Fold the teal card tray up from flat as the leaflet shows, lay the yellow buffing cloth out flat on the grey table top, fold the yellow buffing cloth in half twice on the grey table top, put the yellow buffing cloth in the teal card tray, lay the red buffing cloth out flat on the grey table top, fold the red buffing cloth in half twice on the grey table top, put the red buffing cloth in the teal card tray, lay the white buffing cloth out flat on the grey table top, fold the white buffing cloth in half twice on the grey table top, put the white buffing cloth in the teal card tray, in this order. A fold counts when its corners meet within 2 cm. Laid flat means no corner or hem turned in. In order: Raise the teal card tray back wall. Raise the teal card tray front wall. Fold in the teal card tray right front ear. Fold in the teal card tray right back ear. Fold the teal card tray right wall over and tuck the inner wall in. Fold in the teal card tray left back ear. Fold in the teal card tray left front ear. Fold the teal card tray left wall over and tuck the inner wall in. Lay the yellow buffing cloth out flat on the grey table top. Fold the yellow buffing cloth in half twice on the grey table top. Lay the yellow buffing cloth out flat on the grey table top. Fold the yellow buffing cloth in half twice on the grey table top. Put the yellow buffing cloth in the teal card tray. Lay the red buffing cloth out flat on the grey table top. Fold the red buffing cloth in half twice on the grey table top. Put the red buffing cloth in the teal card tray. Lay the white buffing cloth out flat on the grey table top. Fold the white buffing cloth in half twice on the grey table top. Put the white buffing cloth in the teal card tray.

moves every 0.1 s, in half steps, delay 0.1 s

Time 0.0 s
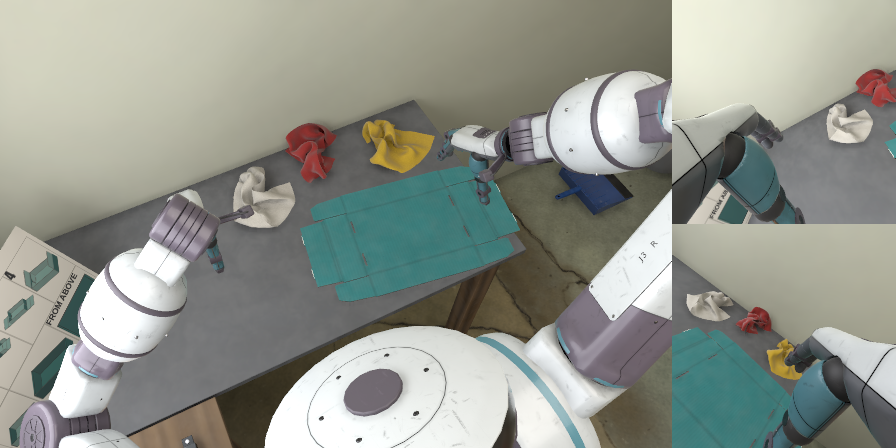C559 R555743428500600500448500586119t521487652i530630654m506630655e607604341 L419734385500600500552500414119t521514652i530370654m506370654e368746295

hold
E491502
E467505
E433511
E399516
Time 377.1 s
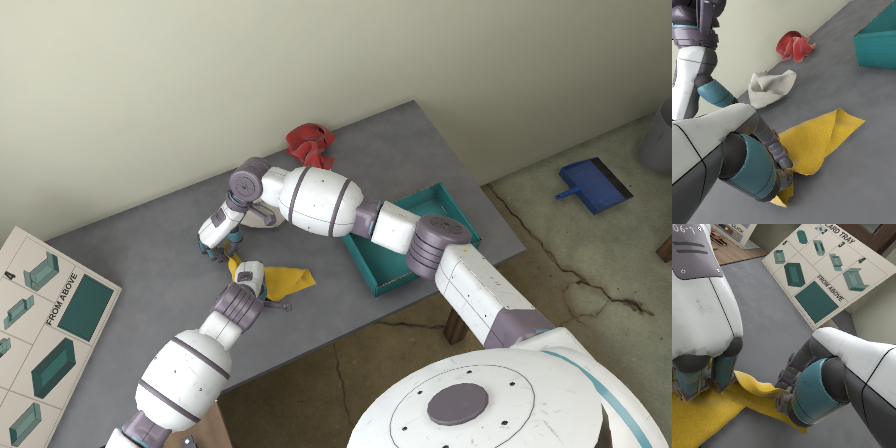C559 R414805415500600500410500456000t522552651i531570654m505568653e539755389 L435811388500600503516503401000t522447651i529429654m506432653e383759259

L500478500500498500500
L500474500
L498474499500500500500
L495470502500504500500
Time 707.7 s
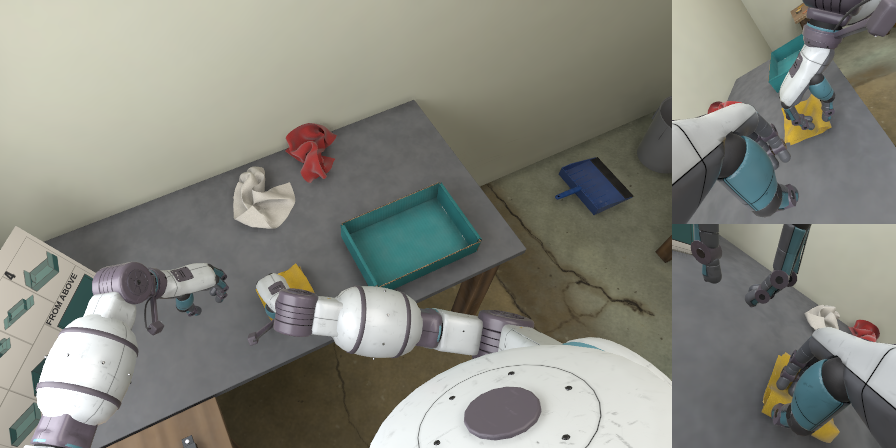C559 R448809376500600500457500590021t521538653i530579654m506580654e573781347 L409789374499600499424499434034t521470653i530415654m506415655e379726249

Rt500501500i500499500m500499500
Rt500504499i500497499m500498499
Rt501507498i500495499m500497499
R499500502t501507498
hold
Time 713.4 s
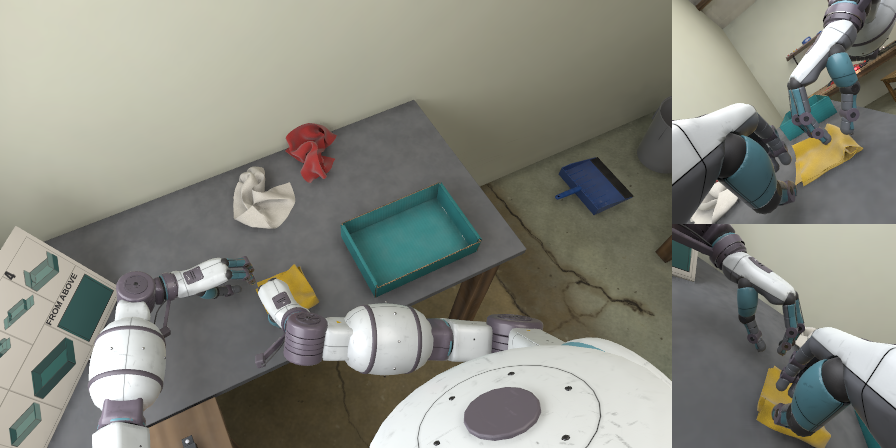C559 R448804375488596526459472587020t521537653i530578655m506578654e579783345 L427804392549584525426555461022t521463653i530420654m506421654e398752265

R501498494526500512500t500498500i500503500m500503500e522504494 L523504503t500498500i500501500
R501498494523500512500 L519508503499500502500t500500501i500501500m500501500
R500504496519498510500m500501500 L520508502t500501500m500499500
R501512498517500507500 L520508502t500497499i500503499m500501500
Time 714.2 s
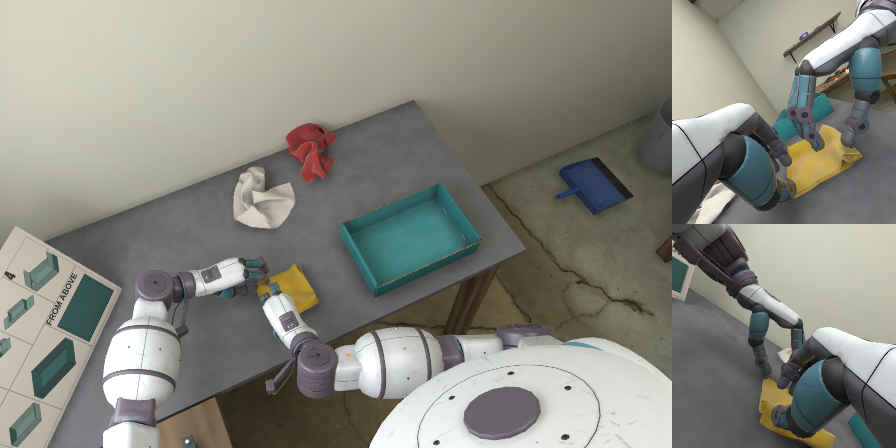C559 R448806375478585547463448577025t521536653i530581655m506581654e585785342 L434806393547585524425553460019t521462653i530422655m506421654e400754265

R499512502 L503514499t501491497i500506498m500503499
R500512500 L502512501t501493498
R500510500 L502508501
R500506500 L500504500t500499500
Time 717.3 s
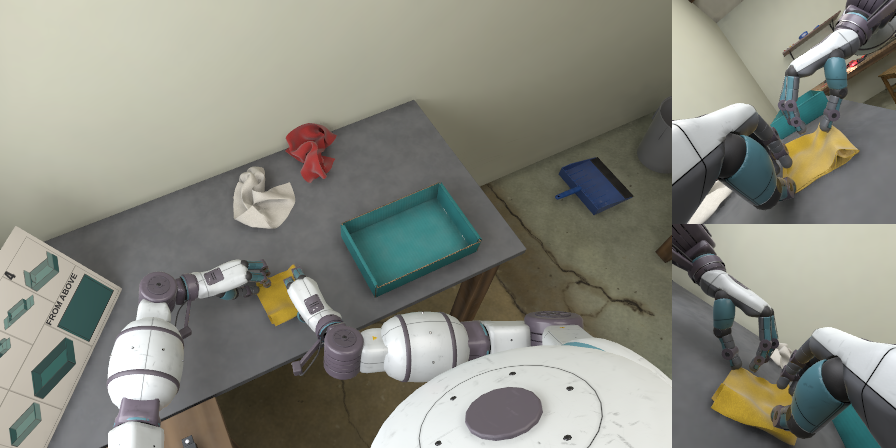C559 R461805385477585548463447576025t521535653i530581655m506581654e599780346 L435809393547585525425553460015t522460653i530425654m506424654e401755266

R500514500
R500514500
R499510502 Lt499508501
R499504502
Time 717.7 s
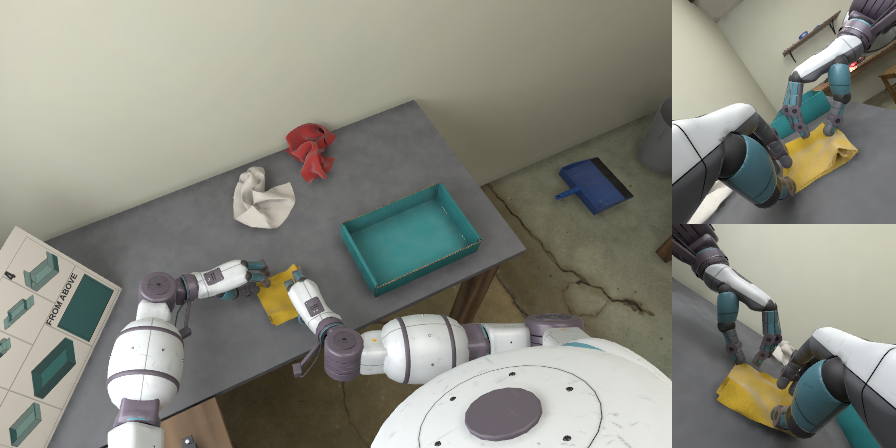C559 R461808385478585548463447576025t521536653i530581655m506581654e599781345 L435809393547585525425553460014t521459654i530425654m506424654e401755266

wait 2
Rt500499501 L497504501
L496502503498498499500
L495502504
L497504505
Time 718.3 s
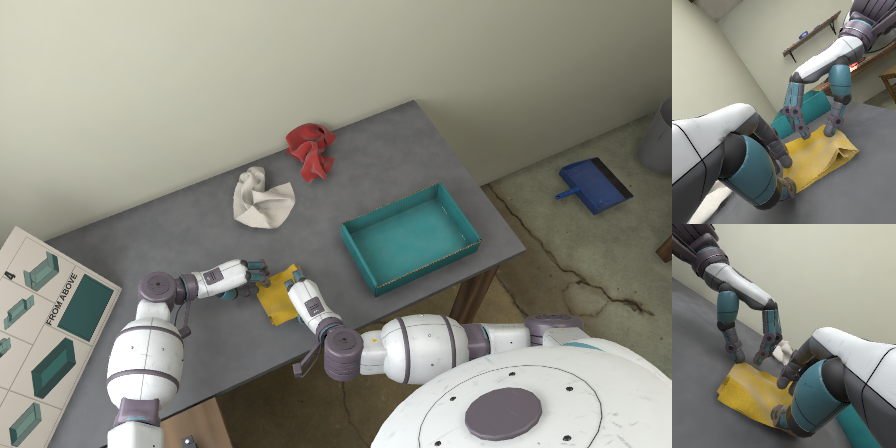C559 R461808385477585548463447576025t521536653i530581655m506581654e599781345 L435809393547585524425553460015t521461653i530425654m506424654e401755266

L499504506
L499504506
L499504506t498505501
L499506506t498504501
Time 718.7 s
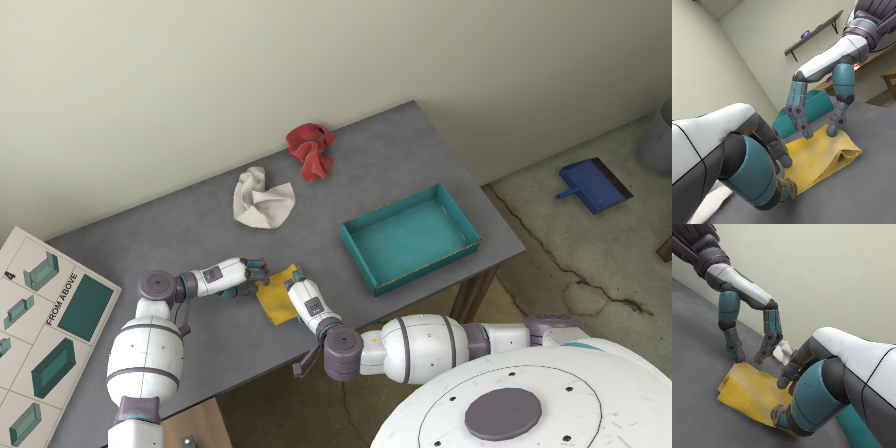C559 R461808385478585548463447576025t521536654i530581655m506581654e599781345 L434808394547585524425553459017t522462654i530425654m506424654e402755267

hold
Rt500498500 Lt498503500
L499506502
Lt498503500
hold
Lt497502501
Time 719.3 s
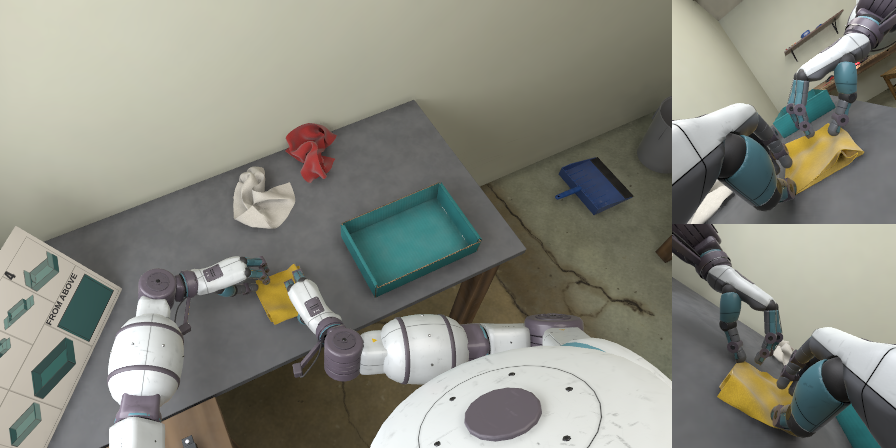C559 R461808385478585548463447576025t522536653i530581655m506581654e599781345 L434809395547585524425553459015t521460653i530425654m506424654e402755268

hold
R499502502499500502500 L500504504503502499500
R498504504 L499504506
R498504504 L498504508
L498504508t499503500
L499504506
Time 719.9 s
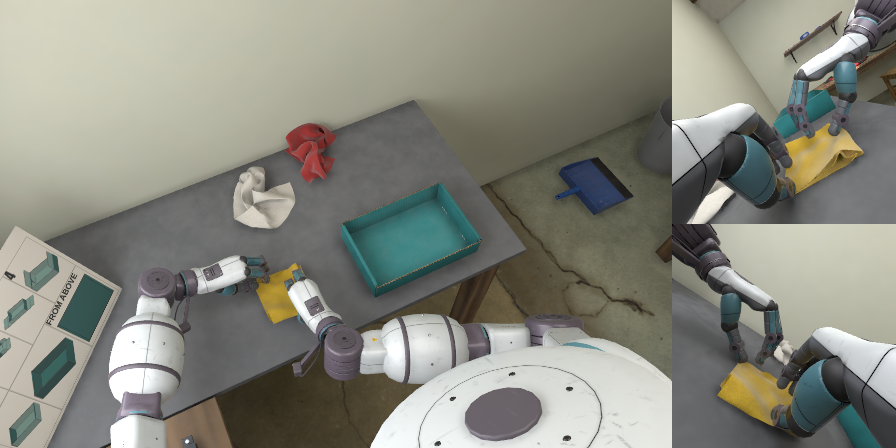C559 R460808385477585548463447576025t522536653i530581655m506581654e599781345 L434809396547585525425553461015t521460654i530425654m506424654e403755269

L501504507
Rt499497500 L501502507e498494508
L499502506
hold
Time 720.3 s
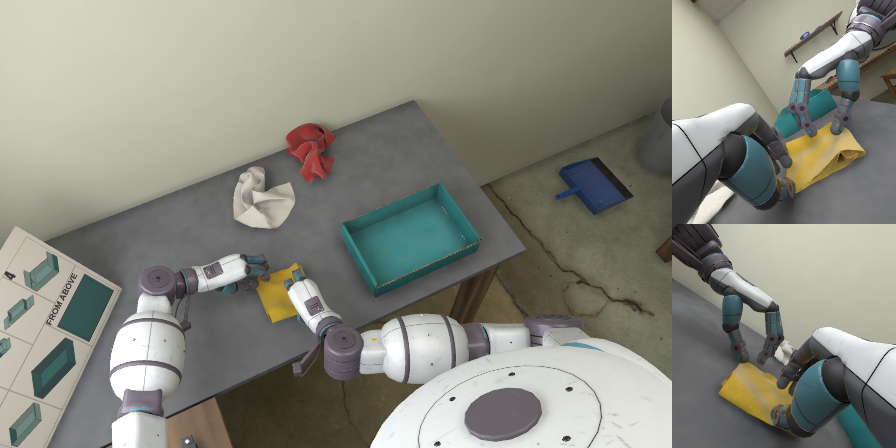C559 R460808385477585548463447576025t521536653i530581655m506581654e599781345 L434809397548584525425553461015t521460653i530425654m506424654e403754271

hold
Lt500502501
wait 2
Rt500497501
hold
R500502500498498499500 L500496500
R503502499499496497500 L498490499501500498500
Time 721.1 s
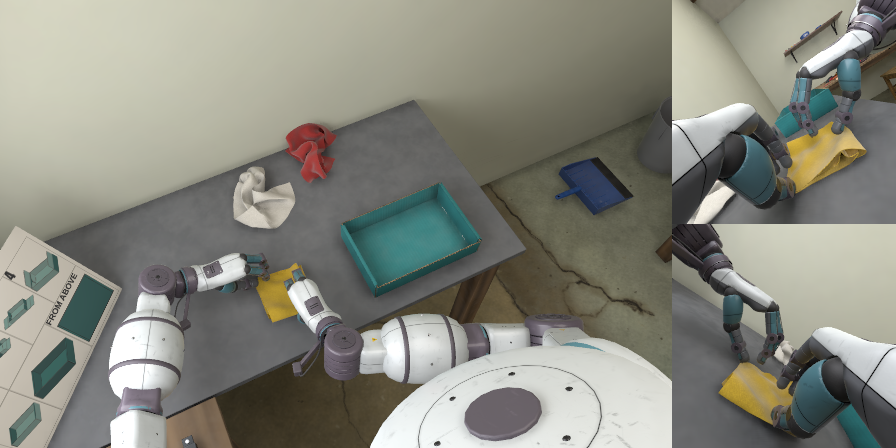C559 R460808385477585548463447576025t521536653i530581655m506581654e599781345 L434809398547585525425553461015t521460654i530425654m506424654e403754271

L496486498t500501500
L496484498i500499500m500499500
R498492499496500498500t499497501 L489486496501502498500t501499499
R496482500493500496500 L477490492502502496500t501500499i500498500m500498500
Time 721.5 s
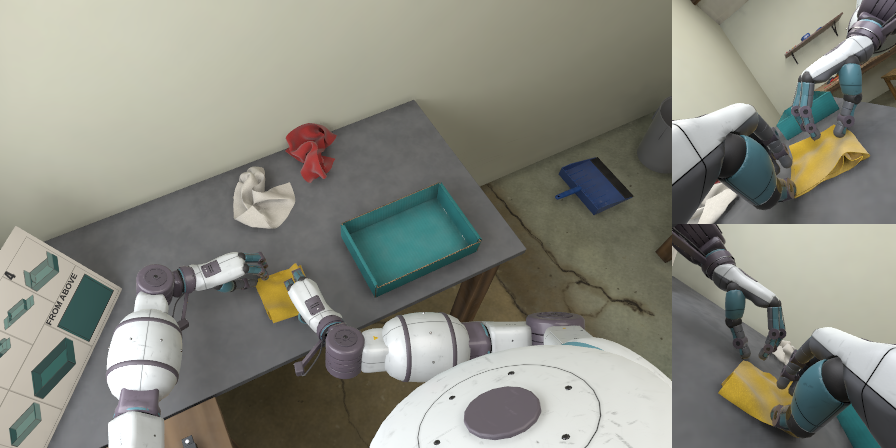C559 R461808385477585547461448576025t522535653i530581655m506581654e600780346 L434806397548584525425554461017t521462654i530425654m506424654e402753270

R495476502493500496500 L471494491503500495500m500499500
R496476500491500495500t500500499i500501500m500501500 L471496491t500501500i500498500m500499500
R496480498488500493500t500499499i500503500m500503500e486492517 L473494492500500496500m500499500
R496486498482500490500t500501499i500501500m500501500 L472492494502500496500t500502500m500498500
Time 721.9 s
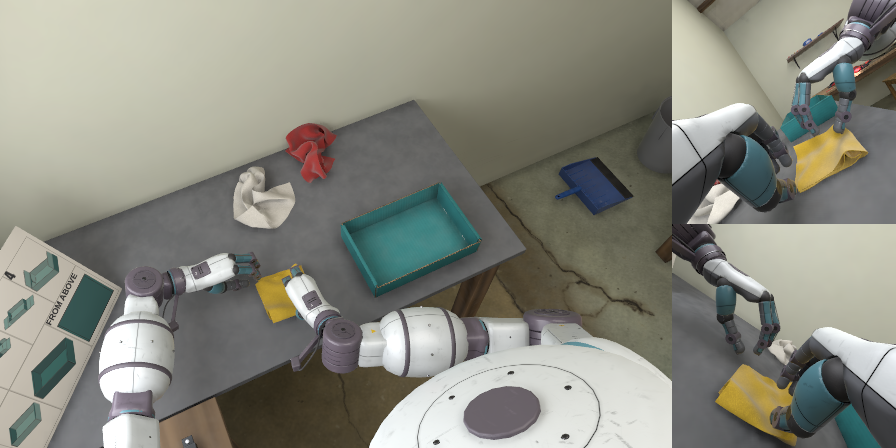C559 R460804385479588542460453579028t521533654i530581655m506581654e598780348 L428804396550582526427557462018t522461653i530423654m506423654e401753269

R495490497481500490500t500498500i500504500m500504500 L473494495503500495500m500499500
R493492496480500491500t500499500i500502500m500502500 L472496494t500502500i500498500m500499500
R495490497480500491500t500495500i500505500m500505500 L472494494502500496500m500499500
R495492497481500490500t500498500i500501500m500501500 L472492494502500496500t500501500m500498500e494490503
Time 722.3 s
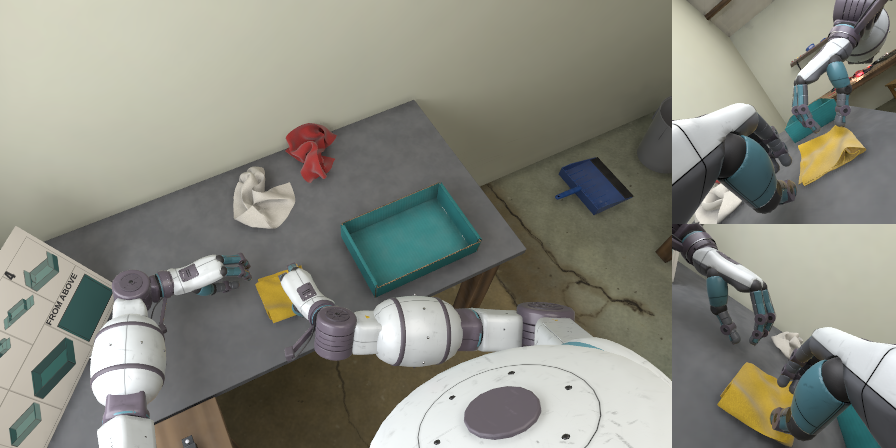C559 R459802384486595529457468585033t521532653i530585655m506585654e592778351 L422803394553580527429560463022t521464653i530421654m506421654e401752269

R493494496481500490500t500496500i500504500m500504500 L474496493500500496500
R495494497482502490500t500494500i500506500m500506500 L474494493502500496500
R497496496489500494500e484494512 L484498496502500496500
R499498497495500497500
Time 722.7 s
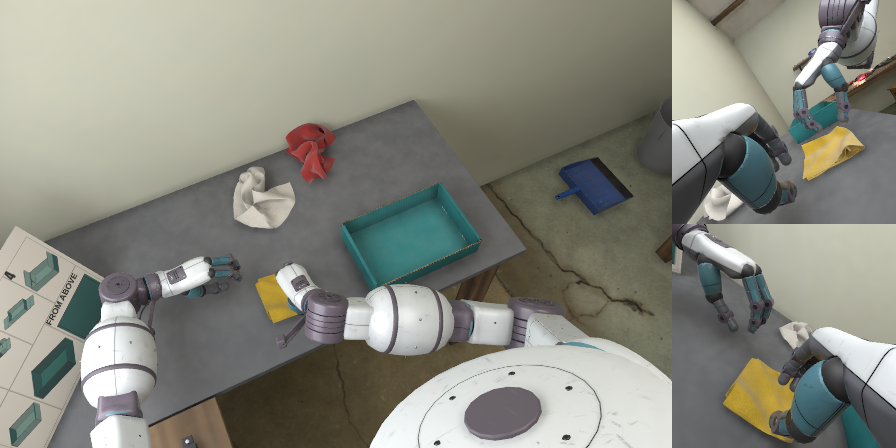C559 R458801382492598516456482588045t521526653i530591655m506591654e588777353 L416801393555578529431562464024t521464653i530420654m506419654e400751270

hold
L500498500
Rt501499500i500501500m500501500
R495502497496502498500t501497500i500503500m500503500
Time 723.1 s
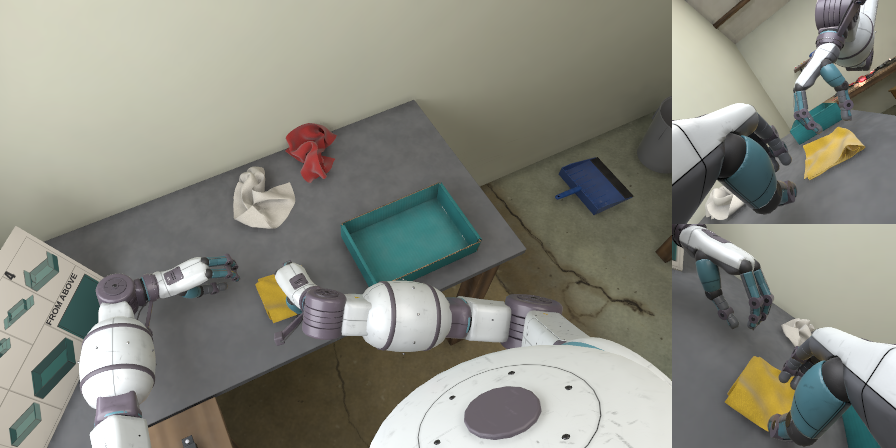C559 R458801382493599515456484588049t521524653i530593655m506593654e587777354 L416801393556578529431563464024t521464653i530420654m506419654e400751270

R491506491490504497500t500499500i500501500m500501500
R488508489488504496500t500496500i500503500m500503500
R488508489488502493500t500498500i500501500m500501500
R486506488488500493500t500495500i500504500m500504500
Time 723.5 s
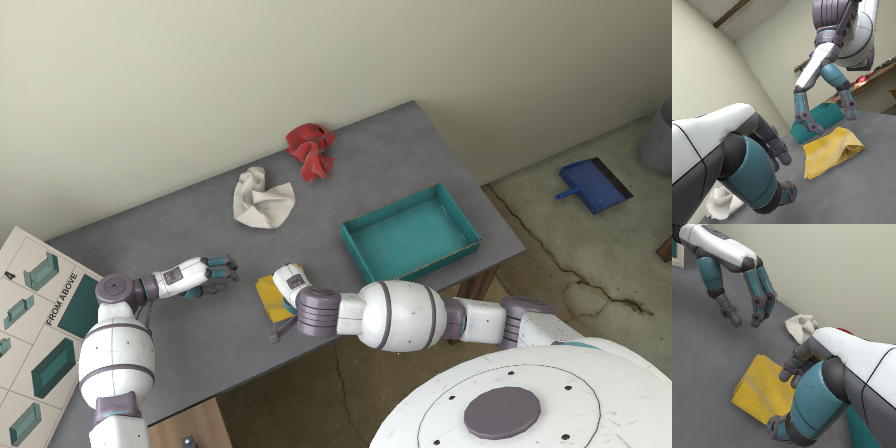C559 R457802380496600509457490590055t521521653i530596655m506596654e582778353 L416801393556578529431563464024t521464653i530420654m506419654e400751270

R486506488488500493500t500499500i500501500m500501500
R487508491488500493500t500496500i500504500m500504500
R489506492488500493500t500495500i500505500m500505500
R492510493491500495500
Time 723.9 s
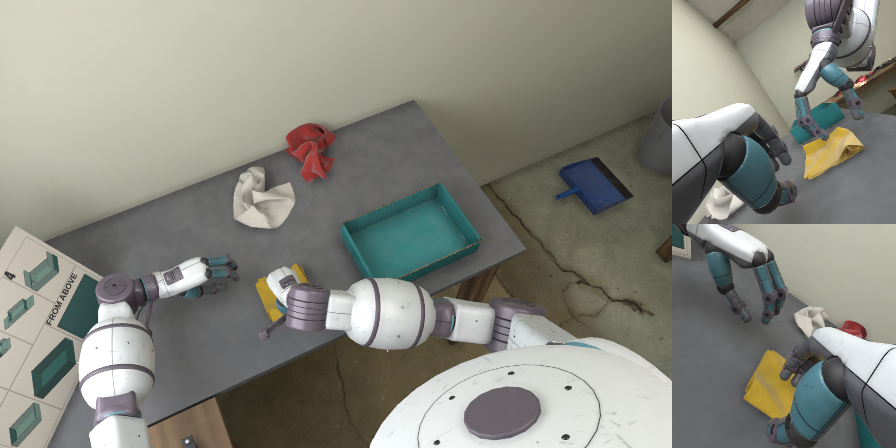C559 R454803378500600501457499590060t521518653i530598655m506598655e578778353 L416801393556578529431563464024t521464653i530420654m506419654e400751270

R495516497m500502500
R496520498497500501500
R498520499497500501500
R500514500
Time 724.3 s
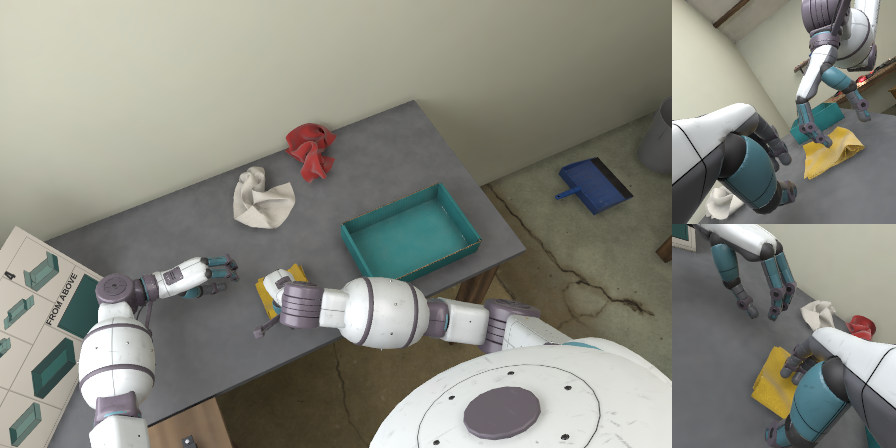C559 R453806377502600496457504590068t521514653i530602655m506602654e576779352 L416801393556578529431563464024t521464653i530420654m506419654e400751270

R500510500e504496505
R500506500
R502506501
R501506498
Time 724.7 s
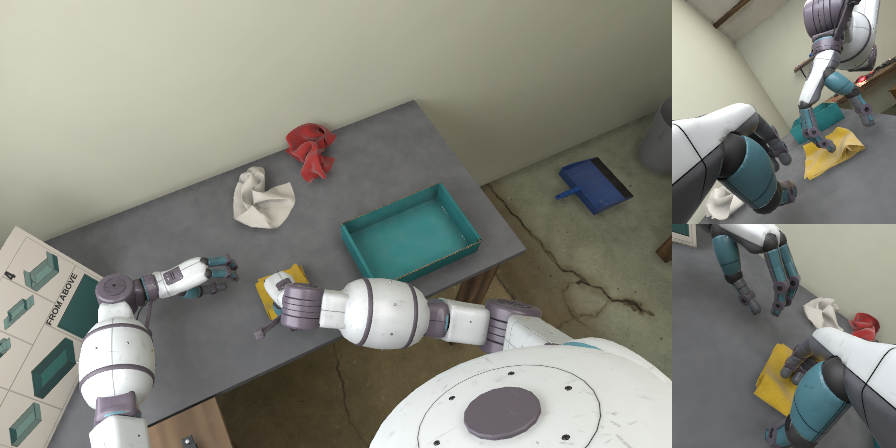C559 R453809377502600496457505590068t521514653i530602655m506602654e577778352 L416801393556578529431563464024t521464653i530420654m506419654e400751270

R501506498
hold
hold
hold
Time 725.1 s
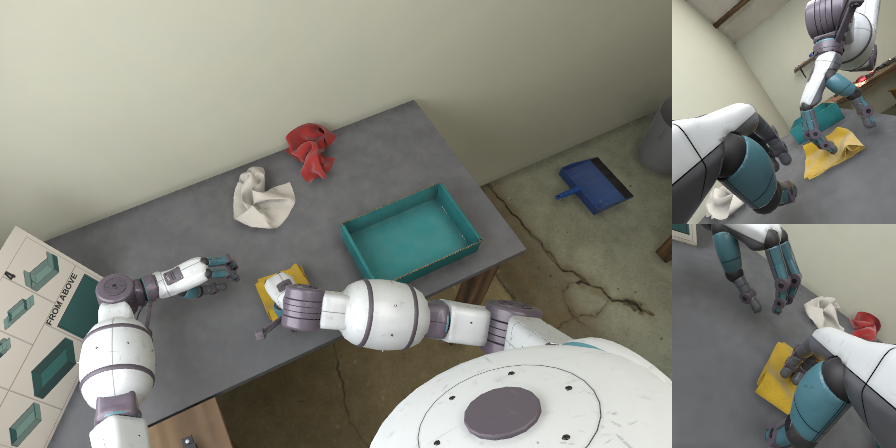C559 R453810376502600496457505590068t521514653i530602655m506602654e577779352 L416801393556578529431563464024t521464653i530420654m506419654e400751270

R500504500500498500500
R500506500
R500506500
hold
hold
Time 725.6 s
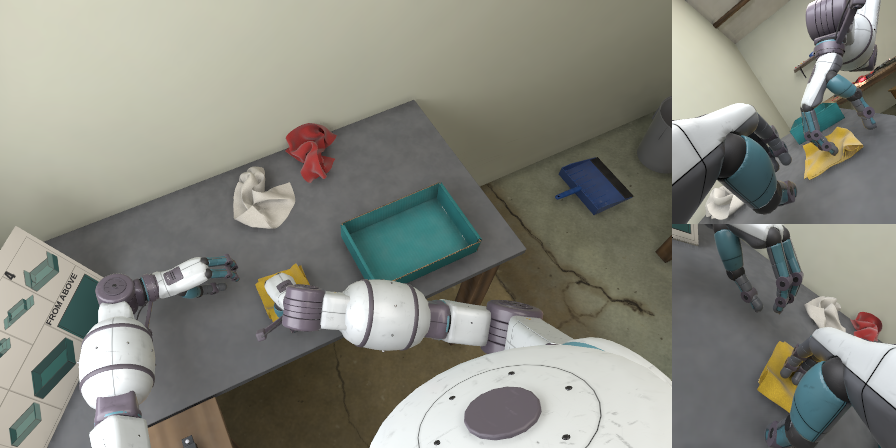C559 R453810376502600496456505590068t521514653i530602655m506602654e577779352 L416801393556578529431563464024t521464653i530420654m506419654e400751270

R501502498
R502502496
R504502493
R504502489499500497500
R504502489
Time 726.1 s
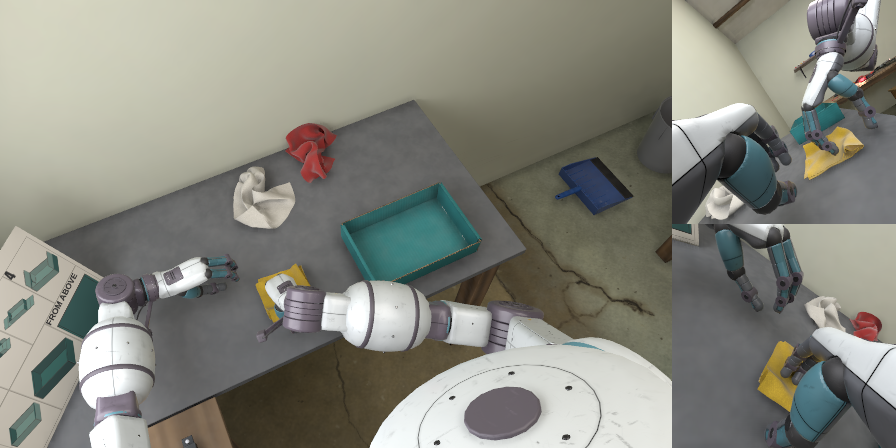C559 R453810376502600496456504590069t521514653i530603655m506602654e578779351 L416801393556578529431563464024t521464653i530420654m506419654e400751270

R506502489
R507502490
R506502489i500498499
R506502489
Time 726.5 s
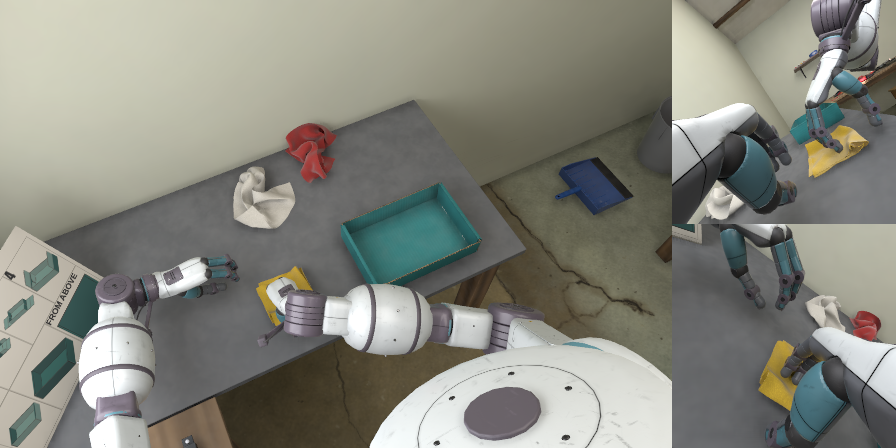C559 R455810373502600496456505590069t521514653i530603655m506602654e578780350 L416801393556578529431563464024t521464653i530420654m506419654e400751270

R505502487i500498500
R507500488
R508500486
R508502486
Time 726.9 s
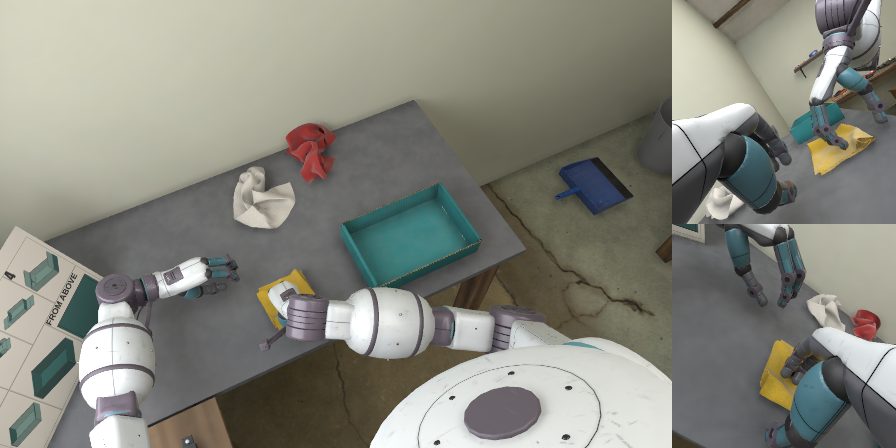C559 R456810371503600496456505590068t521513653i530602654m506602654e580780349 L416801393556578529431563464024t521464653i530420654m506419654e400751270

hold
hold
hold
R504500497498500504500i501500500
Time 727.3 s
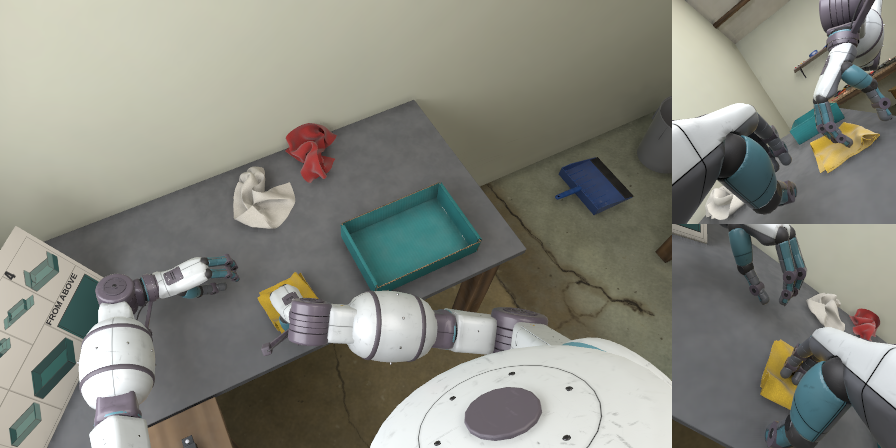C559 R457810369503600496456505590068t521513653i530602654m506602654e580781348 L416801393556578529431563464024t521464653i530420654m506419654e400751270

R507500495496502507500
R508500493495502509500
R507500492496500507500i499500500
R505500491497500505500
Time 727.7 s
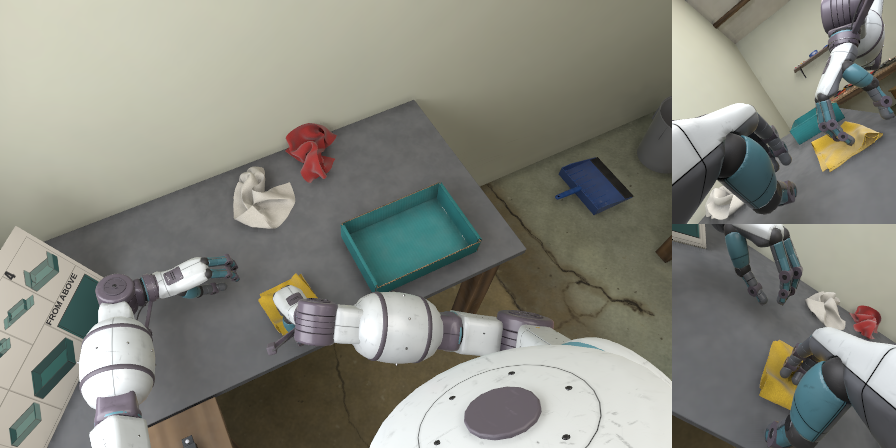C559 R458810368498600493457505590068t521513653i531602654m506602654e583781347 L416801393556578529431563464024t521464653i530420654m506419654e400751270

R505502491
R505502491
R506502489
R504502489
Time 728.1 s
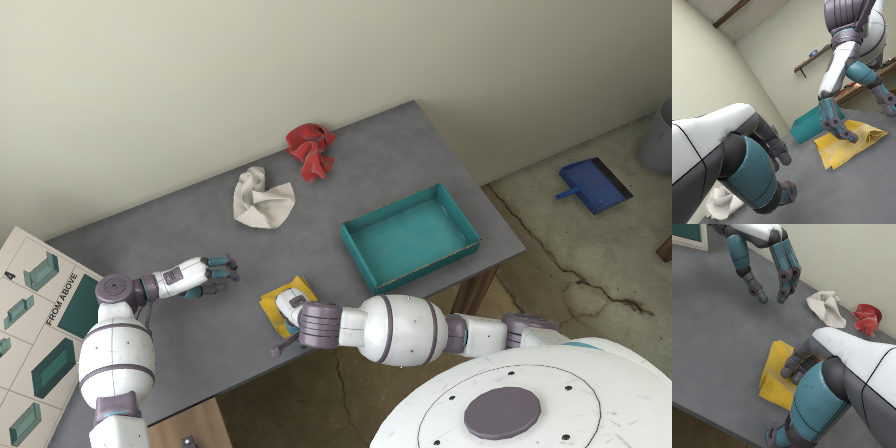C559 R459810366496600493457505590069t521513653i530602654m506603654e585782346 L416801393556578529431563464024t521464653i530420654m506419654e400751270

R505502487e504500502
R505502487
R507502488
R507502488
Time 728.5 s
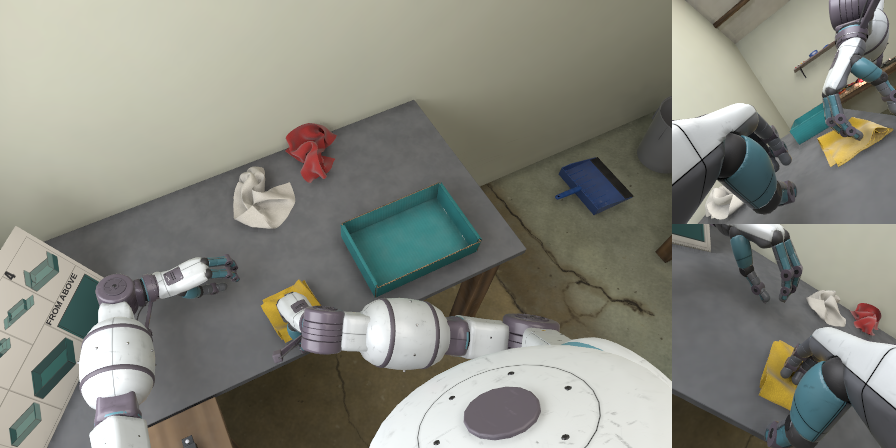C559 R460810363496600493457505590069t521513653i530602654m506603654e586782346 L416801393556578529431563464024t521464653i530420654m506419654e400751270

R505502487m500499500
R506502485
R508502486
R509502487502500501500
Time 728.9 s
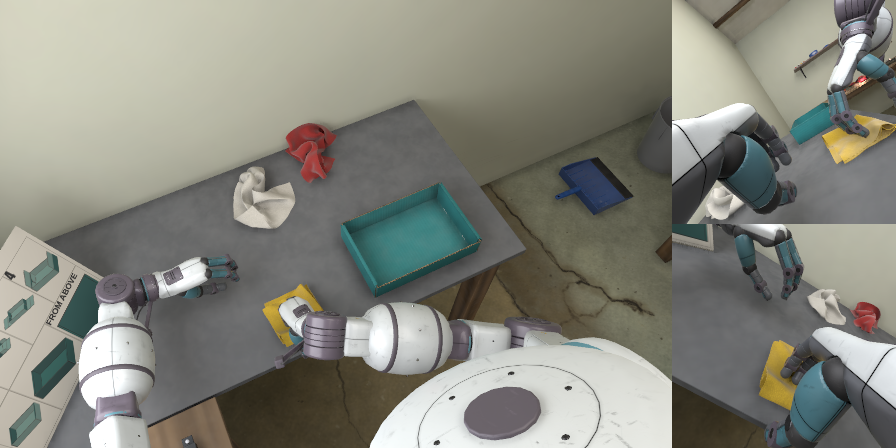C559 R461810360496600493457505590069t521513653i530602654m506603654e587783344 L416801393556578529431563464024t521464653i530420654m506419654e400751270

R509504484505500503500t500501500
R508506481513500505500m500499500
R508508481517500507500t500502500i500499500m500498500
R508510481521500511500t500503500i500498500m500499500
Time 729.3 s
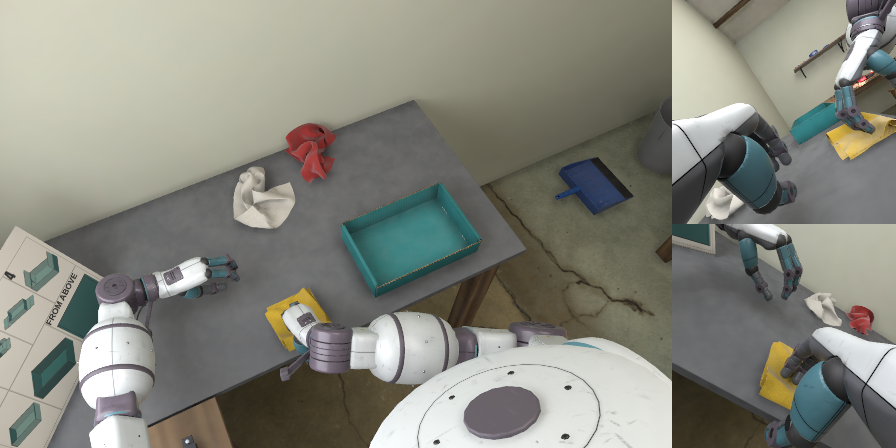C559 R463811357493600500457497590068t521514653i530602654m506602654e590784342 L416801393556578529431563464024t521464653i530420654m506419654e400751270

R509512484523500512500t500501500m500499500e533504481
R510514482526500512500t500502500i500498500m500499500
R509514484527500513500t500501500
R508514481526500514500t500502500m500499500
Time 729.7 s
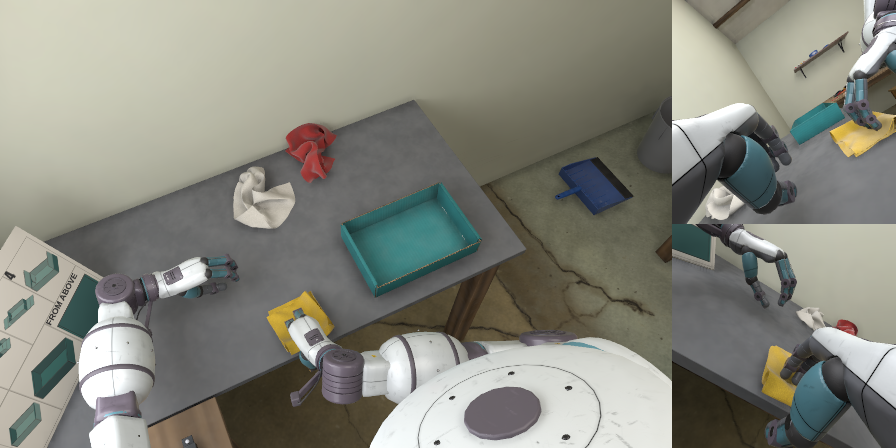C559 R464813355485597517458478588064t521516653i530600654m506602654e596785338 L416801393556578529431563464024t521464653i530420654m506419654e400751270

R508514481528500515500t500505500i500497500m500498500e529504480
R507514483529500514500t500501500i500499500m500497500
R505514487527500513500t500502500i500498500m500498500
R503514486525500513500t500499500i501500500m500498500
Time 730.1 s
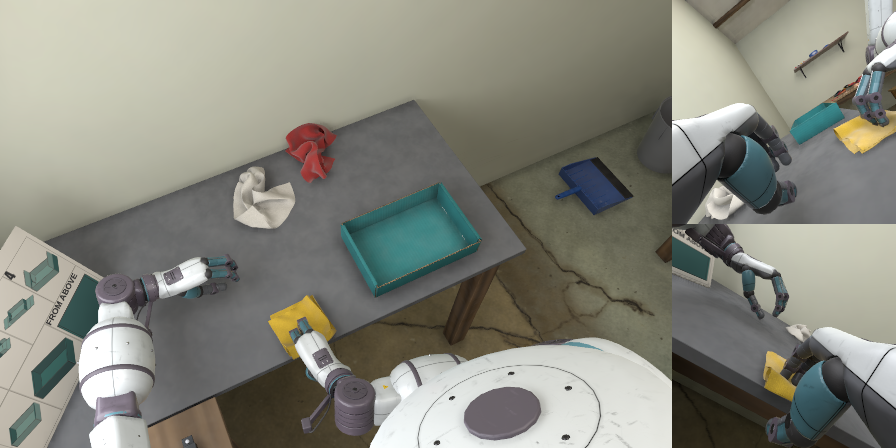C559 R465815352476590536461457582059t522519653i530598654m506600654e602786333 L416801393556578529431563464024t521464653i530420654m506419654e400751270

R504512489525500513500
R504512489526500512500m500497500
R504510489525502509500t500501500i500499500m500498500e504504489
R503508490521502507500t500502500i499498500m500499500
